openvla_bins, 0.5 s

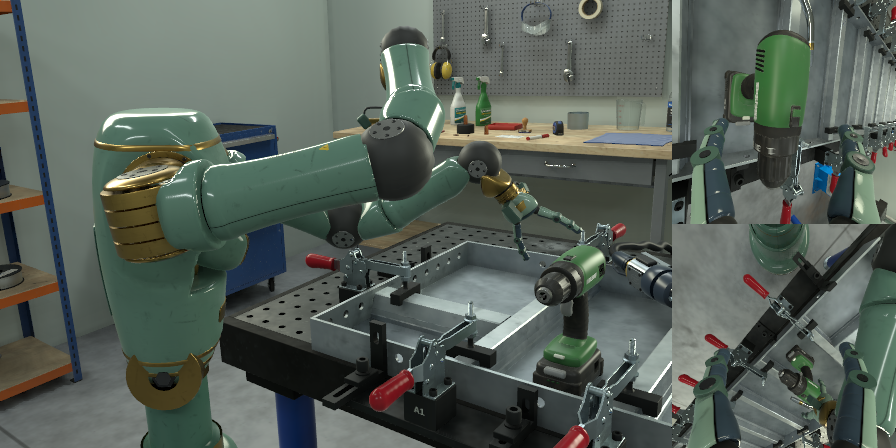R 101 -67 939, 5 97 26, -8 -25 96, 83, tips 0 -50 96, 0 49 97. L 339 29 1049, 67 73 13, 61 -45 -65, 83, tips 0 50 96, 0 -49 97. Camera 564, -5 -96 -26

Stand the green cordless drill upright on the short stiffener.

128 128 128 128 128 128 255 128 128 128 128 128 128 163 167 131 128 134 130 255 128 128 128 128 128 128
